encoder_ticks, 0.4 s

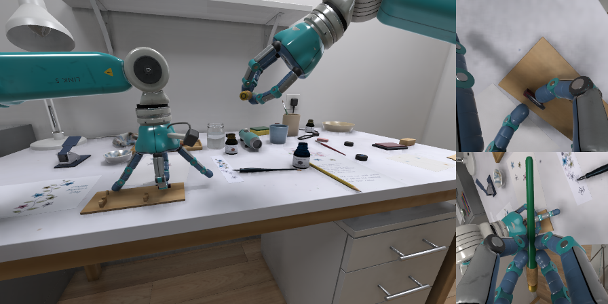R joints 75 35 -41 90 -90 70 27, 533 3 943, 12 73 -68, -78 -35 -52, 12, tips 0 -13 123, 12 0 123, 0 13 123, -13 0 123. L joints 69 44 -58 93 -104 93 -101, 506 176 764, 2 -4 -100, -94 -33 0, 15, tips 0 14 111, 93 0 112, 0 -14 111, -91 0 113. Torso joints 307. Base. Head 6 17. Camera 172 10 941, 95 10 -29, 11 -99 0
2897,2449,1580,3073,1024,2839,2351,12,0,-13,123,12,0,123,0,13,123,-13,0,123,2836,2548,1393,3110,867,3102,897,15,0,14,111,93,0,112,0,-14,111,-91,0,113,307,0,0,2048,2117,2242

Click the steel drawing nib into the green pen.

2897,2449,1580,3073,1024,2839,2351,0,0,-2,117,-4,1,115,-1,-4,114,4,1,114,2834,2547,1391,3108,864,3098,896,14,0,12,111,97,0,108,0,-12,111,-95,0,110,307,0,0,2048,2116,2242
